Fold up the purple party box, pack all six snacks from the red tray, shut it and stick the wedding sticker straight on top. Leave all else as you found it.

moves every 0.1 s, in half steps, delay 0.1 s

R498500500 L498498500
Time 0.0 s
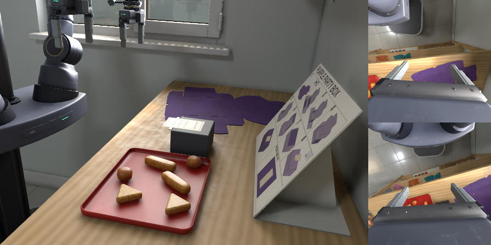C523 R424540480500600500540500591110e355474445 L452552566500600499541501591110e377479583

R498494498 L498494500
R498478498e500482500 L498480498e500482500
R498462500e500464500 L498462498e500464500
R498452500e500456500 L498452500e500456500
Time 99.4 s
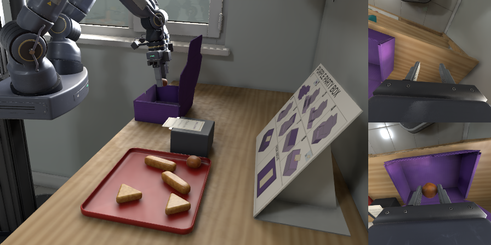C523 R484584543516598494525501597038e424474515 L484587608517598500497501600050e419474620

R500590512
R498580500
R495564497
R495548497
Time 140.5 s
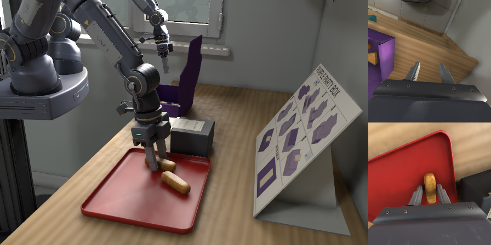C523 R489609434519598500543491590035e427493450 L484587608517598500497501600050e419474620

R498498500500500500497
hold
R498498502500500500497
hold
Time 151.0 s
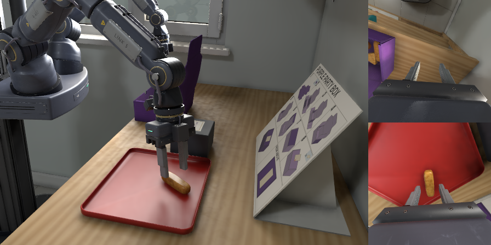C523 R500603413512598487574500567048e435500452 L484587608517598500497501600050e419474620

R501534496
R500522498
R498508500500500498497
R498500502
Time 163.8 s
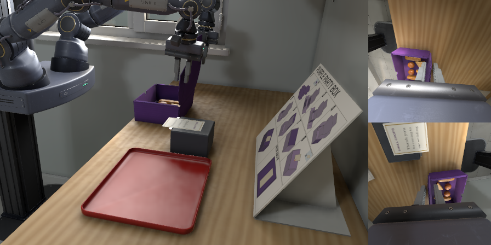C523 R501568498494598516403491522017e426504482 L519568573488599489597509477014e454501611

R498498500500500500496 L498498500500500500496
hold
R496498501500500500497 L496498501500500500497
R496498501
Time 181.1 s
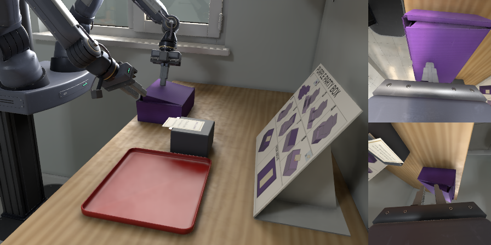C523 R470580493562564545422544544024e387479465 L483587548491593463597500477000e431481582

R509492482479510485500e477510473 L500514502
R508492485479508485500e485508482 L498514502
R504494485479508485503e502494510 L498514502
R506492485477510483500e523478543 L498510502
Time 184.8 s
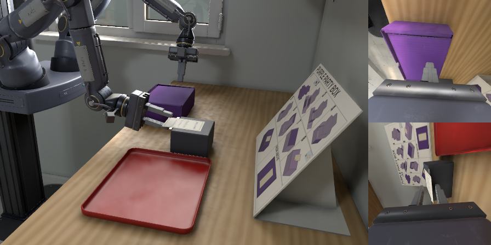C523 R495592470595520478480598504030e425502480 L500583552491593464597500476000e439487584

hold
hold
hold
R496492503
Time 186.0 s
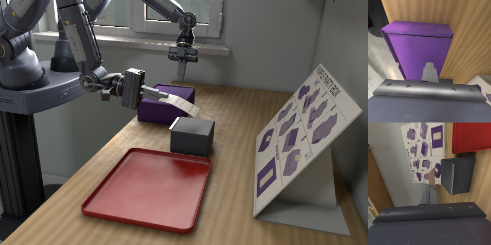C523 R491573473596515478486599503000e415489482 L500583552491593464597500476000e439487584

R483494608
R484498614
R484500612
R483502610
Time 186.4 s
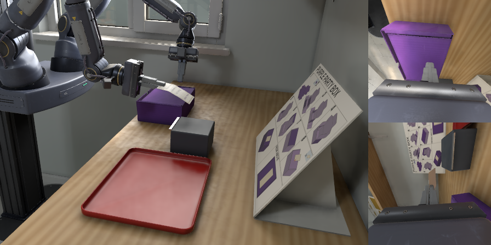C523 R488571495597514478487599502000e418487494 L500583552491593464597500476000e439487584

R483502610
R483506608500498500500e520518564
R483514606e522526563
R485520594
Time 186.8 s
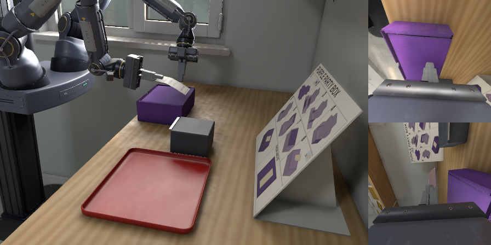C523 R485572519597514479487599502000e423489508 L500583552491593464597500476000e439487584

R488522575
R492518552
R493512534
R495506517
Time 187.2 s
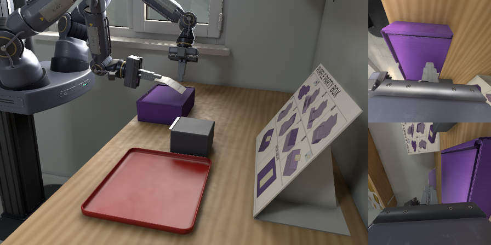C523 R482576535597513479487599502000e427495521 L500583553491593464597500476000e439487584

hold
hold
hold
R494508501
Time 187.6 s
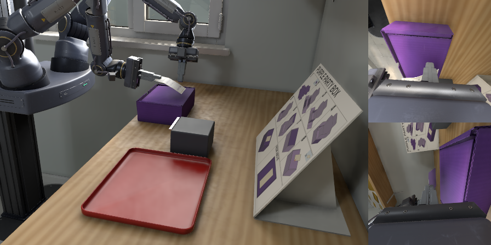C523 R482577538597514479487599502000e427496523 L500583553491593463597500476000e439487584

R492518501 L498498498
R490526502 L498500490
R488532500 L498500478
R486538498500500502500e519536507 L498500462500498500500
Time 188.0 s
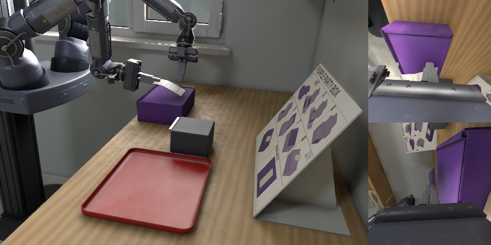C523 R481581538597514479487599502000e429499524 L500583552491593463597500476000e439487583

R488536498e519536505 L496500452
R492526499 L498502448500498500500
R494516501 L496506448
R496508501 L494512450500498500500
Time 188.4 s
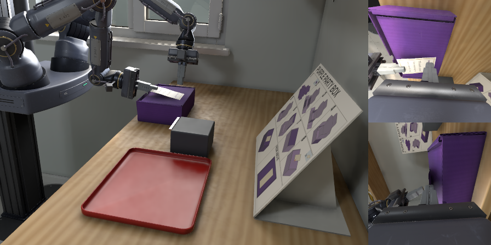C523 R479588538597514479486599502000e432506526 L500584542492593464597500478000e439489578

L493522459
L495528470
L495530485
L497524492
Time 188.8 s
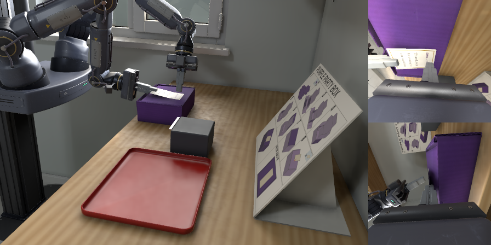C523 R479589538597514479486599502000e433507527 L499588533492593464598500478000e439493573

R498498500500500500514 L498514498
R498498500500500500509 L498506500
hold
hold
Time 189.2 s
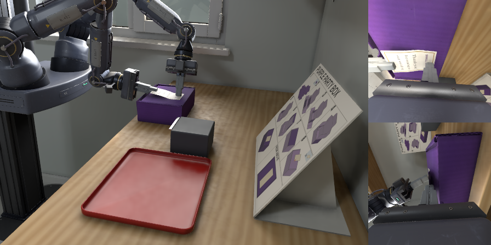C523 R479589538597515479486599502000e433507527 L499592532492593463598500478000e440495572

hold
hold
hold
hold
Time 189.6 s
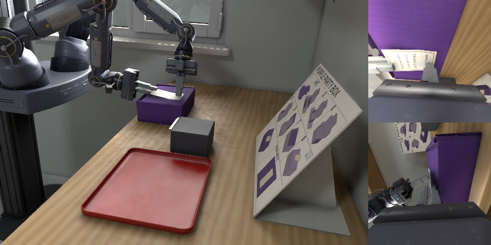C523 R479589538597515479486599502008e433507527 L499592532492593463598500478000e440495572

R496498501
R488498502500496500500
R478498502500492502500
R464500502501486504500 L498506500500500500500
R459502499501482504500
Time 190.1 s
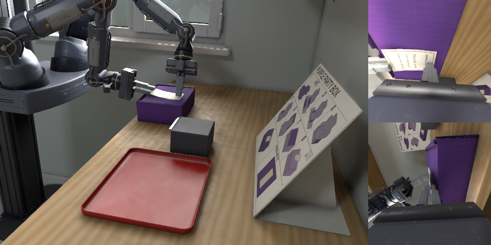C523 R476589538597515483485599502008e433507527 L499592532492593463598500478000e440495572

R465508496501480504500
R482510491500484502500 L496506501
R491510491500490502500 L488506502
L479506505
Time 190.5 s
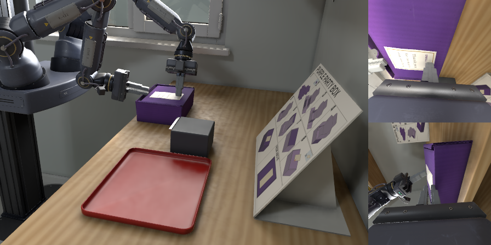C523 R471590538599517496483599500007e433506526 L499592532492593463598500479000e440495572

L463506508
L451508510
L445508511
L445508509e484478511
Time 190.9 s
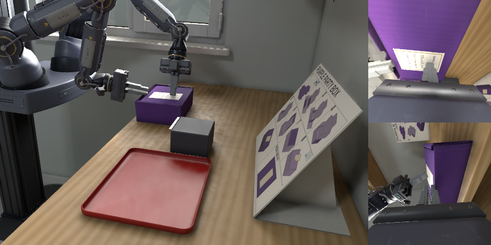C523 R470590537599516497484599500007e433506525 L493592534493593463598499479000e437491573

L445508509
L443508509
L445508511
L449508510
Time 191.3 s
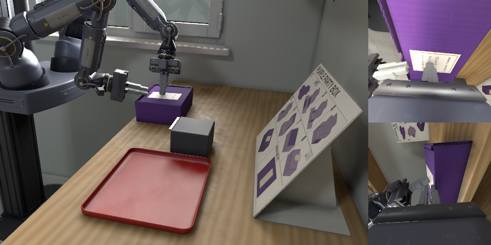C523 R470590537599516497484599500007e433506525 L483592536493593463598499479000e432485575

L459508507
R499506496498502502504 L470502505
R496492490499500504500 L483480505
R493474479499496506519 L492454513501498504518
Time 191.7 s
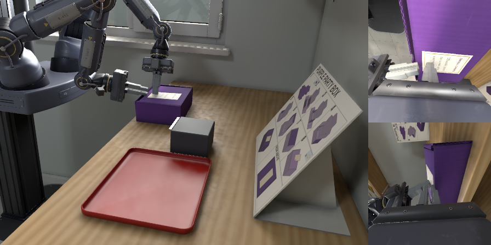C523 R470590537599516497484599500007e433507525 L476592537492593463598500479000e429482576

R486458454498486512500e465428435 L507436541497494505500
R481456432497478517534e448410403 L516434574495490505537
R476458417497474521500e425404385 L522432596495488507500
R473460411497472521519 L523434602495488509540
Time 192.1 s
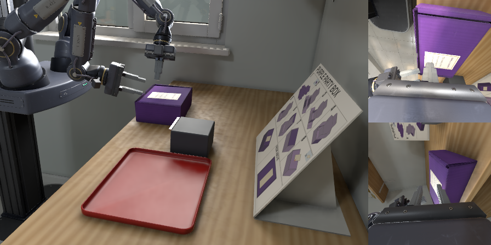C523 R467582526596526508474596496042e426493513 L479579548491591461599502484003e425476584

R474462413497472521500 L520436600495488507540
R475468423497476519504 L517444592495488507535
R481474442498482514500 L512456573497492505500
R487484468499488508500 L507474543498496502500
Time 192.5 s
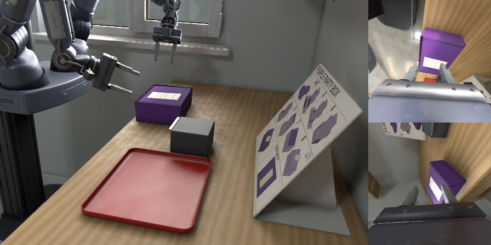C523 R462574508588540524462592489060e403475490 L483566569490589456599507493060e423471597

R494492487499494504500 L503488520498498502500
hold
hold
L498498500
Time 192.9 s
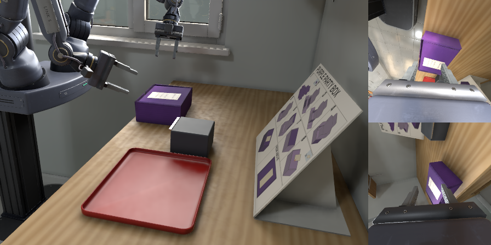C523 R461573505586543528459590487060e394472486 L484564573490589455599508494060e423470600

hold
hold
L498500500
hold
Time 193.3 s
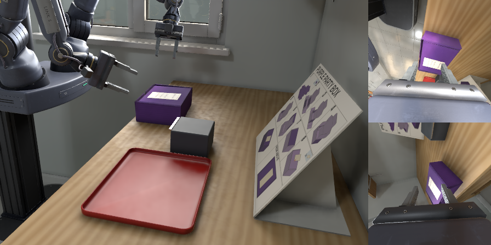C523 R461573505586543528459590487060e394472486 L484564573490589455599508494060e423470600

hold
hold
hold
hold
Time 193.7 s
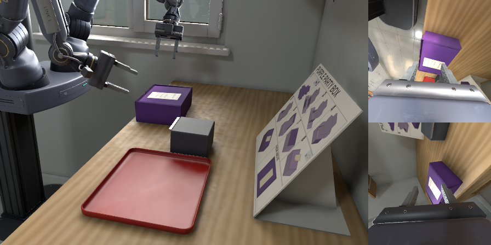C523 R461573505586543528459590487060e394472486 L484564573490589455599508494060e423470600

done
